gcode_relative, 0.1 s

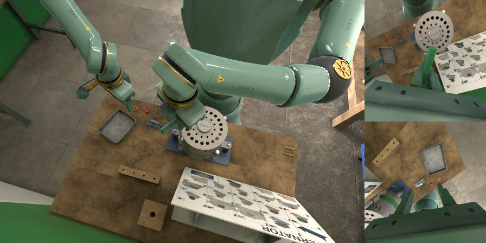R 404 -296 983, 0 0 -100, -41 -91 0, 58. L 465 -83 1092, -1 0 -100, 56 83 -1, 14. Base. Camera 675 -20 1574, -40 -11 -91, -28 96 0

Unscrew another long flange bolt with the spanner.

T2 G91 G1 X0.5 Y0.0 Z0.0 A0.1 B0.0 C11.8 S0.0
